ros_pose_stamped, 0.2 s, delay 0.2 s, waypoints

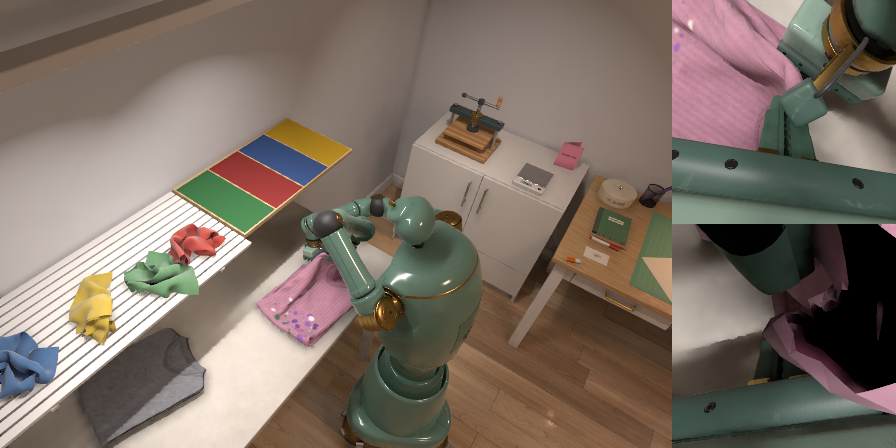R 482 27 812, -30 15 -94, 0 99 16, 2. L 431 28 927, 44 23 -87, 34 -94 -7, 3. Base. Camera -200 1054 2302, 37 -61 -70, -81 -58 8
right_pose: {position: {x: 0.4818, y: 0.0269, z: 0.8120}, orientation: {x: 0.011, y: -0.986, z: -0.077, w: 0.150}}
right_gripper: {position: 0.0020}
left_pose: {position: {x: 0.4314, y: 0.0280, z: 0.9267}, orientation: {x: -0.952, y: -0.159, z: -0.247, w: 0.080}}
left_gripper: {position: 0.0030}
base: {forward: 0.0000, left: 0.0000, turn_left: 0.000}

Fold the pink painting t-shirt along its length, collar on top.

right_pose: {position: {x: 0.4788, y: 0.0271, z: 0.8100}, orientation: {x: 0.011, y: -0.985, z: -0.078, w: 0.151}}
right_gripper: {position: 0.0000}
left_pose: {position: {x: 0.4317, y: 0.0286, z: 0.9264}, orientation: {x: -0.954, y: -0.160, z: -0.243, w: 0.077}}
left_gripper: {position: 0.0000}
base: {forward: 0.0002, left: -0.0003, turn_left: -0.001}
